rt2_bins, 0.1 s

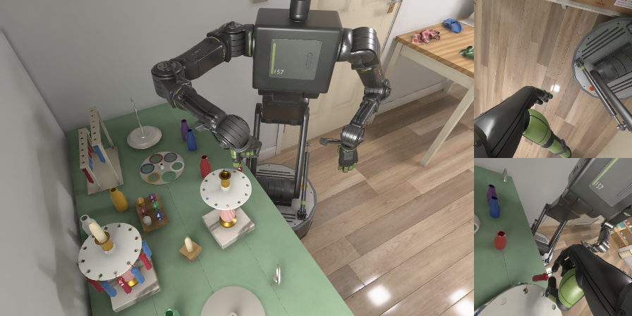R 435 -141 976, 9 -4 -99, -96 28 -10, 3, tips 17 33 107, 19 58 108, 7 45 63, -10 43 56, -22 42 51. L 85 268 698, -78 7 -62, -62 -19 76, 96, tips 15 12 123, 21 -106 124, 4 -106 125, -13 -107 122, -28 -104 102. Base. Camera 1026 -65 1630, -68 -10 -73, -13 99 -1

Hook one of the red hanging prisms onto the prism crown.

0 130 127 128 128 127 122 254 128 128 128 128 128 128 128 128 128 128 128 128 128 128 128 128 128 128 128 128 128 0 128 128 128 128 128 128 128 128 128 128 128 128 128 128 128 128 128 128
